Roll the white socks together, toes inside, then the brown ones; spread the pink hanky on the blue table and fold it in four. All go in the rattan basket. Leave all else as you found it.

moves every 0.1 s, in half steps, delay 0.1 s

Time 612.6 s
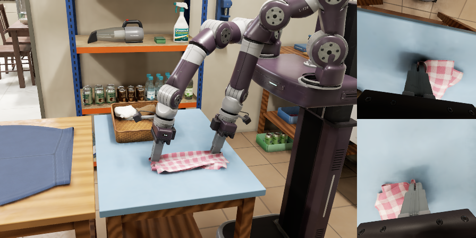C524 R485651501480598495475500597002e533548541 L538649516475597494524500403003e574528515

R508432489497498506500 L505440488
R509422488496500505500 L507430484499498503500
R508420482494500506500 L508426477499500503500
R507418476492500507500 L509424470
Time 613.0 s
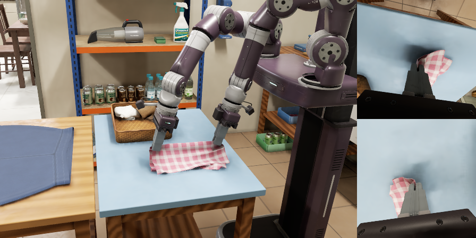C524 R486637498476597492475502597002e536536540 L539637513472596493525501403003e578518513

R509418470492498507500 L509424463498500501500
R511420466490498508500 L512424459498498501500
R513426461490500508500e514468501 L512426455498498501500e513430477
R512434459492500507500e525472495 L513434454e513436477
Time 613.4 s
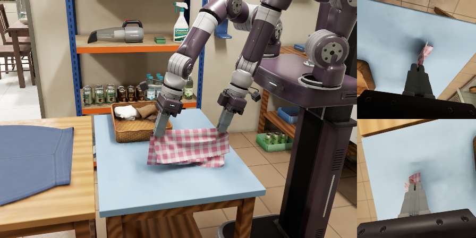C524 R488621491471595485474507596002e540524541 L541621505471595493525501403003e584504508

R513448454 L515452448497500499500e517456477
R512462452e509498491 L515466448e514470476
R513482461498500501500e510514485 L512482459
R507490476 L509488475
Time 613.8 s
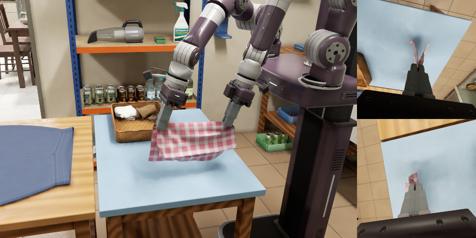C524 R491612481469594483474508596002e544520539 L543612495470595493525501403003e588494503

R504494491 L506494490
R502494499
L503500501
hold
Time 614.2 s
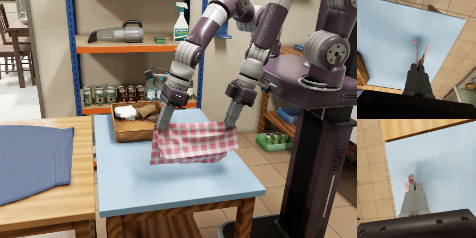C524 R491611479469593483474509596002e546522538 L544611493471595493525500403003e589492501

hold
hold
R501498502
hold
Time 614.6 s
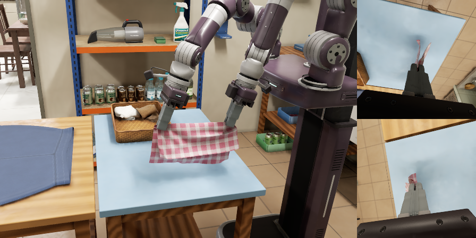C524 R491611479469593483474509596002e546522538 L544611492471595493525500403003e589492501

L500498504
L501498506
hold
hold
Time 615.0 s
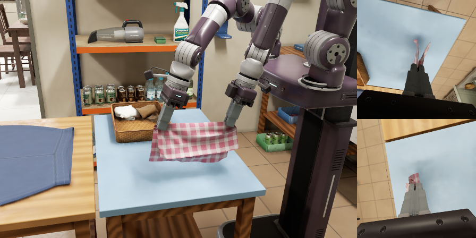C524 R491611479469593483474509596002e545522538 L544611493471595492525500403003e589492501

hold
hold
hold
hold
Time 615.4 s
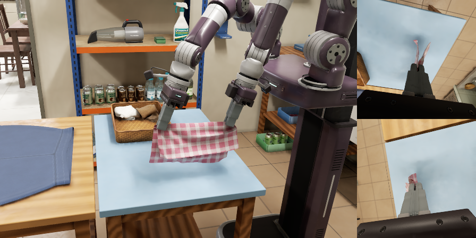C524 R491611479469593483474509596002e545522538 L544611493471595492525500403003e589492501

hold
hold
hold
hold
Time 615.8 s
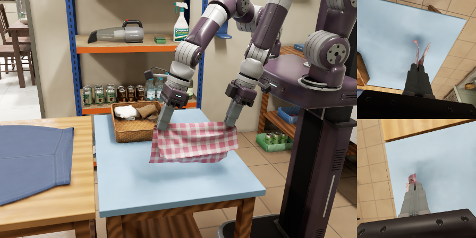C524 R491611479469593483474509596002e545522538 L544611493471595492525500403003e589492501

hold
hold
R501500502 L502500504
R502504504 L502504504
R498516505 L503518505
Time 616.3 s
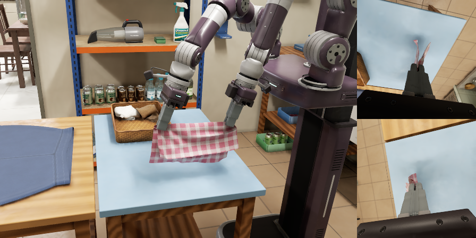C524 R491611479469593483474509596002e545522538 L544611493471595492525500403003e589492501

R497530511 L501532511499500503500
R495540523499500498500 L497540524
R491540537 L493540538496498500500
R488536552495498496500 L489536554489498497500
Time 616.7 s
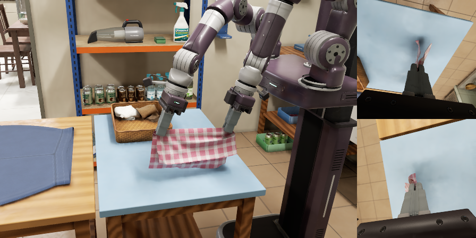C524 R490618482469594483474509596002e544524538 L543618496470595492525500403003e589499503

R485532563496498493500 L485532565485498494500
R483532569496500493500 L484532570486498496500
R483534569497500495500 L485536572489498497500
R485538568498500496500 L487540571
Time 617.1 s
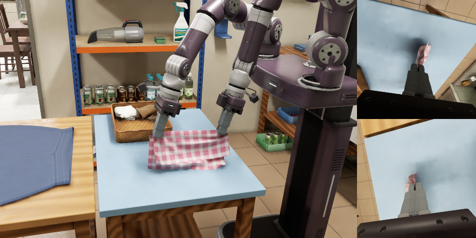C524 R487626494474594480473513596002e539524543 L540625508473595482527489404003e578504512

R486544567498498496500 L486544569496500497500
R486550562496498493500 L486548562493498495500
R486548553496498489500 L486548558489498492500
R486534537497498490500 L491538542492498493500
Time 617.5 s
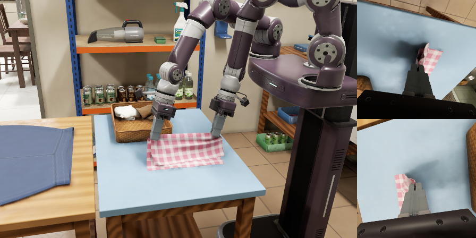C524 R483635508478595478473516595002e532526549 L537635521476594476528483406003e568513526

R493522524497500495500 L497524527495500496500
R497514515496500497500 L499516519496500497500
R501514513 L500516516496500497500
R500514516496498497500 L501516515496498497500
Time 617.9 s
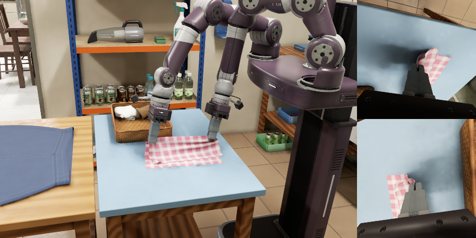C524 R482641513483596477474518595002e528531552 L535641527480594471528477407003e563519534

R498510517495498496500 L499512514496500497500
R498506513 L500508512
hold
hold
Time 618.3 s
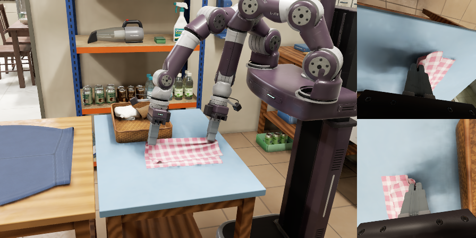C524 R481643515484596476474520595002e531538557 L535643529481593469527475407003e563523536

hold
R500504504 L502506504
R495518516 L498518517
R494524526 L496524525499498498500
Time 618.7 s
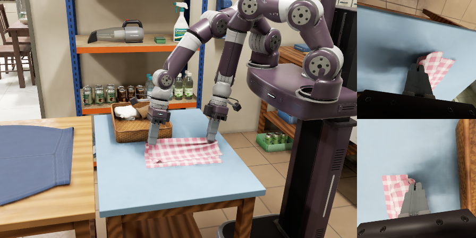C524 R481644516485596475473520594002e534542560 L535644530481593469527475407003e563523537

L498516517
R500504504 L501506506
R500500500500500500510 L501500502503500501510
R500502504 L502502504
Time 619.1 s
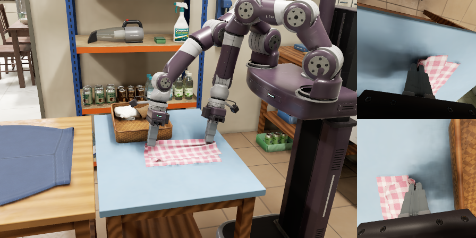C524 R480647519485596475473521594002e537551564 L534647533482593469528474408003e562527540

R499502507 L501502506
hold
hold
R503496501500500500511 L499498503500500500510
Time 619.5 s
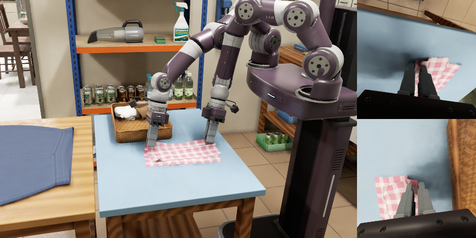C524 R480648520485596475473521594012e538553565 L534648534482593469528475407013e562528540

R500494504 L499496507
R501494506 L498494508
hold
R507502501502498499505 L495494507501500502506
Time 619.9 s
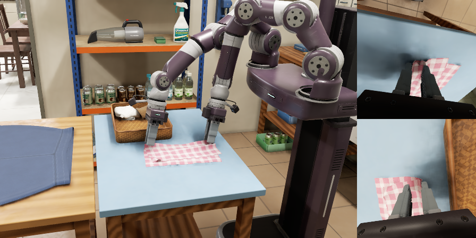C524 R479646521485595474474521594023e538554566 L534648534483593469528474408023e562528541

R506494503502500499500 L492486511
R502478512503500501507 L489470522501502502506
R504502498500500500500 L502500499500500500500
L502500499
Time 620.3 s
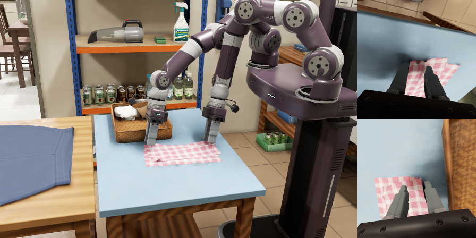C524 R479646522485596475474521594035e539554567 L535647534483593468528474408035e562527541

hold
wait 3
L500494500503500501500
R504496500e504508503 L500486500511500499500
R504494500e506510503 L504480498516500496500
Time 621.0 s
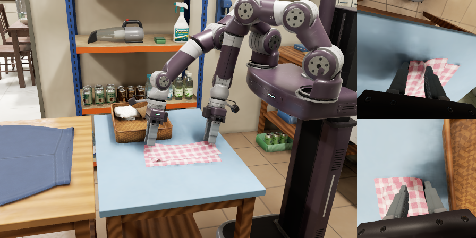C524 R479646521485596475474521594035e539554566 L534647534483593469528474408035e562527540

R502484499 L504474498521500493500
R501478497 L504470495525502491500
R503474496e499478498 L507470483525502491500
R503470494501500502500e500474496 L509472466523502492497
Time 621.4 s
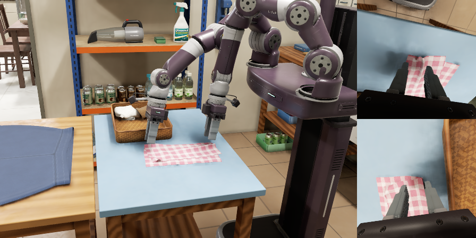C524 R479644521485596475474521594035e540554567 L535642534487598482527486405035e561520534

R503472476506500506500 L510478440521500493500
R505478459508502511495 L511486421518500495497
R503484448509502513500 L510492426511500503500
R502490449509502513500 L509498445505500509500
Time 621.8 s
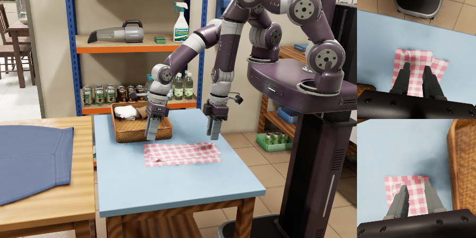C524 R479639517481596478473517595030e541550564 L536638523492600498526500403029e556513520

R504496452508502511500 L509502458500500512500
R503498451506502511496e500508459 L507504462499500514500
R502504437506502511500e498516451 L507506462498500517500
R503508430508502511500 L508510461499500519497
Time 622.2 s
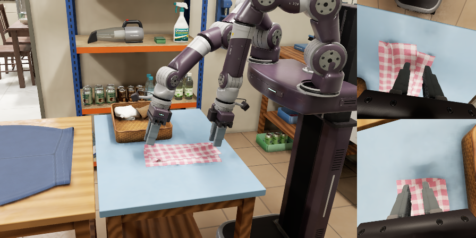C524 R480638506473595484474508596026e542552556 L537638512484599501525505403029e566515510

R502502446507500508500e499522457 L506506474
R502500471 L503502489498500505500
hold
R501500502
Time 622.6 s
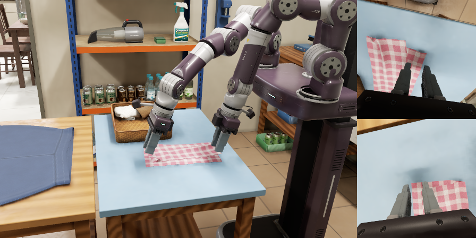C524 R480639495468594489474503597026e542556547 L538640507476597501524507403026e578519506

hold
hold
hold
hold
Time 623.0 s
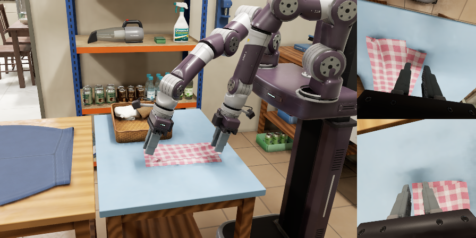C524 R480640495468594488474503596026e542556547 L538640507475597500524506403026e578520506

R501502502501500502500 L501502502
R500506500503502501500 L502506499498498501500
R501516497504502503500 L502514495496498505500
R502524495506500503500 L504520491494498506500
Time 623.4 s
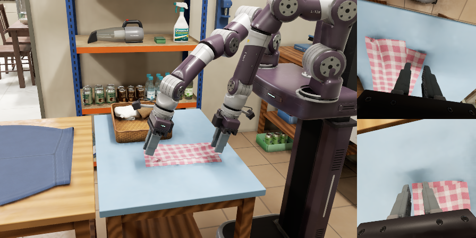C524 R480640495468594490474502597026e542557547 L538641507475597499525506403026e578521506

R503528494506500503500 L504524491494498506500
R502526495 L502524495496500505500
R501528497503502501500e491508484 L501526497e480520502
R500522500e491496487 L503520501498500501500e470510503
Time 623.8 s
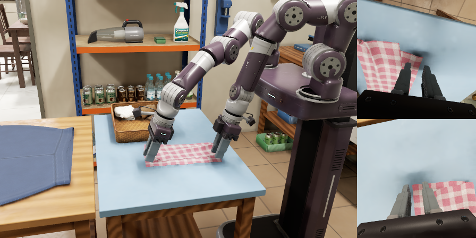C524 R480646493466594493475498597026e542563544 L538646505472596496525503403026e583528506

R500510500 L499512503e477504504
Le490508503
hold
hold
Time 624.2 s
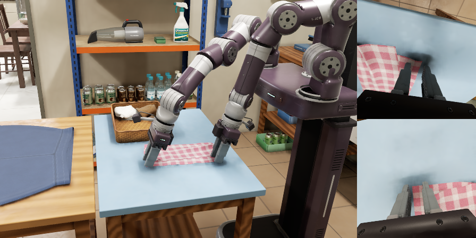C524 R480650493466594495476497597026e541563542 L538649505472596495525502403026e579529507

hold
hold
hold
R501500502 L501500502
R501502502 L503502501
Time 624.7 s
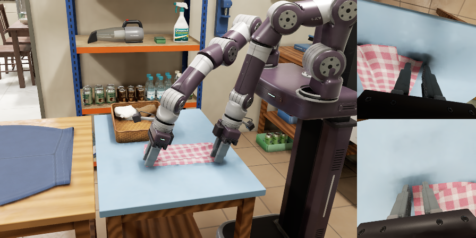C524 R480650493466594494475497597026e541563542 L538649505472596495526503403026e579529507

R501506502 L503504501
R501508502 L501504502
R501508502 L501506502
R501508502 L501506502
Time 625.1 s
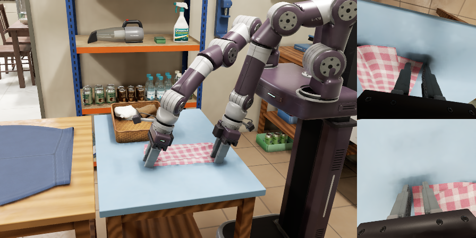C524 R480651493466594494475497597026e541564542 L538650505472596495526503403025e579530507

hold
hold
L503506501500500500500
L501506502501500502500
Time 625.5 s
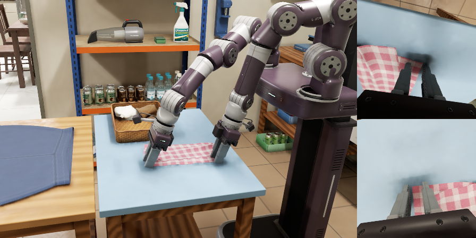C524 R480651493466594494475497597026e540565542 L538650505471596495526503403025e579530506

L501506502503500501500
L501506502503500501500
hold
hold
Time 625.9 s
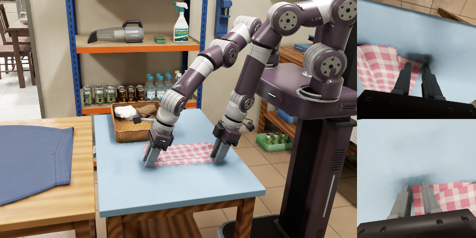C524 R480651493466594494475497597026e540565542 L538650505471596496526504403026e579530506

hold
R502508504500500500493 L502506504502500499494
R501508506 L501504506
R500508509500500500491 L500504509502500499492
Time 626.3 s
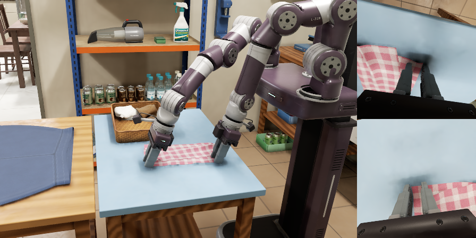C524 R480651493466594495475497597020e540565542 L538650505471596496526504403020e578530506

R500508509 L499504510
R501508511499500498494 L499504507500500500494
R500508512 L499504507
R500508512500500500495 L500506509
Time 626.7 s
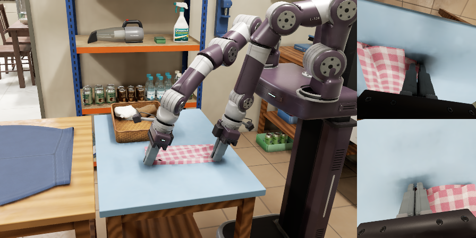C524 R480651494466594494475497597006e540564543 L538650506471596497526505404008e578530507

L500506509
R500508509
L501506506
hold
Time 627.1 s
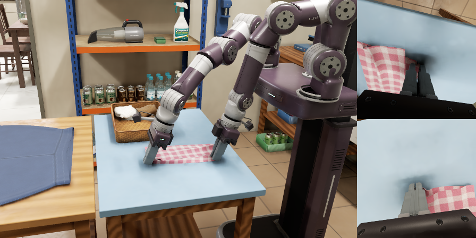C524 R479651495465594494475497597002e540563543 L538650507471596497526505404008e577530507

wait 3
L503504501
hold
R503504505 L503502501
R505498504501500497500 L505496497498500496500
R507486505498500496500 L506486490494500494500
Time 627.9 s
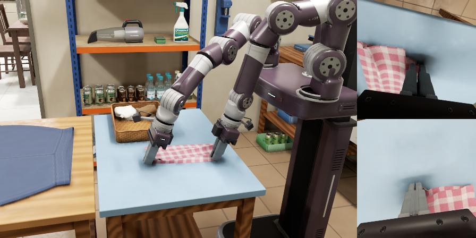C524 R479651495466594494475497597002e540563544 L538650507471596497526505404007e577530507

R511466503495498496500 L509468479490500490495
R515448503493498495500 L515452469486500483500e439436497
R517440502492498493500 L517444465488500479500e433430494
R517438502492498493500 L517444468490500478500
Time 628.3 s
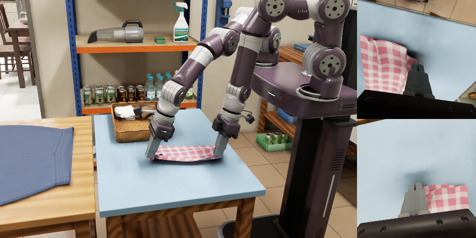C524 R481643496469594490474502597002e541555545 L539642502480597490526496403002e569521507

R514454501493498495500 L515456478497500481500
R510464501495500498500 L511468487499500487500
R509468500497500499500 L509472491503500489500
R508468498497500499500e510494510 L509472491503498489500e491472487
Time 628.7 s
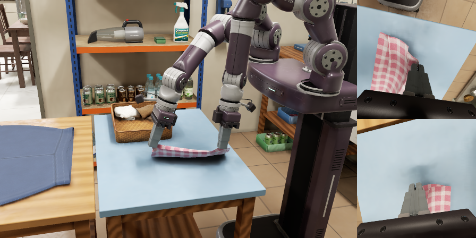C524 R484634496471594485474507596002e542544547 L542633498491599489525491404002e559509505

R508470498496500497500 L509472491504498491500
R507470501 L506472494502500492500e513476491
R507470501497500499500 L507472496503500494500e518480492
R508472502497498499500 L507470501505500493500e527480495
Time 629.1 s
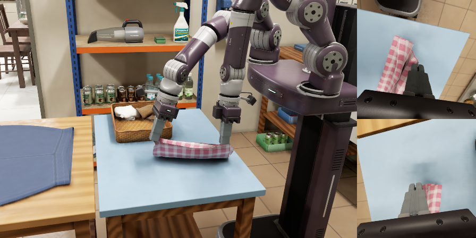C524 R485628495472595483474509596002e544541549 L542628496497600491525492404002e559503502

R505468502496498500500 L506468503505500493500e519478494
R506474503 L506474503505500493500e520484496
R504460503496500500500 L503462505506500494500
R505444504496500500500 L502442512509500495500
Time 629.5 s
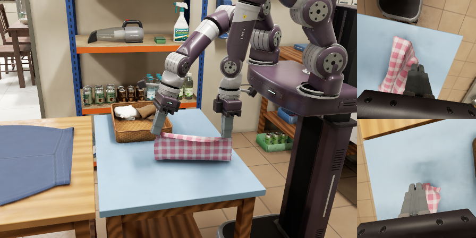C524 R486623495472594481473511596002e545537551 L543622496501600494525494403002e564499501

R503424510494500501500 L503426526511500499500
R504420516492500502500 L501422538513500502500e572460511
R501418522491498505500e517444532 L496418550516500507500e579464516
R497416527489498506500 L491414562517500511500e582468517
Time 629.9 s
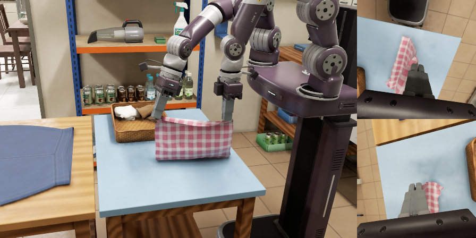C524 R486608497470592476472516595002e548527555 L543607501501600502525502403002e575491502

R494418531490500508500 L487418569516500512500
R495432537493500508500 L486430569515500510500
R492446539495500507500 L485444563512500509500
R491460534497500506500 L486458553508500507500
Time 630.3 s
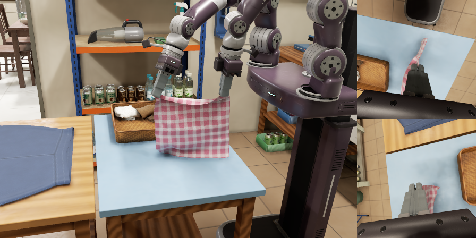C524 R485592504465589470470520593002e553516563 L541592515492599512525514404002e591484506

R494472526498502505500 L491472542506500506500
R497482520 L495482528
R501490511 L499490514
hold
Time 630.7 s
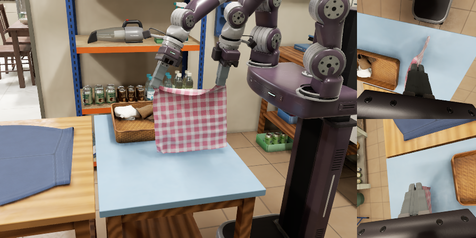C524 R483587509462587469471521593002e555512568 L539586522489598515524517404002e595483507

L501498502
R501498502
hold
hold
